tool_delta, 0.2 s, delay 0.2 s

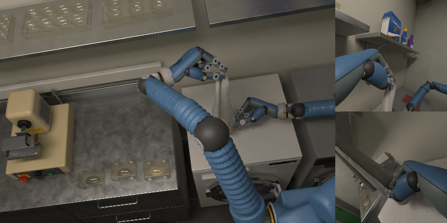R 122 1673 854, -84 26 -48, -50 0 87, 0, tips 27 60 199, 31 83 200, 11 72 101, -19 69 90. L 46 1221 862, 83 56 -4, -37 50 -78, 0, tips 25 -61 199, 31 -85 201, 11 -72 101, -19 -69 90. Camera 1847, -13 86 49, 99 14 0

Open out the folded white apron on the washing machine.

R516476477501491497501t501510497i501491497m500500500r500500500 L498521499499500498500t502489497i502510497m500501500r500500500
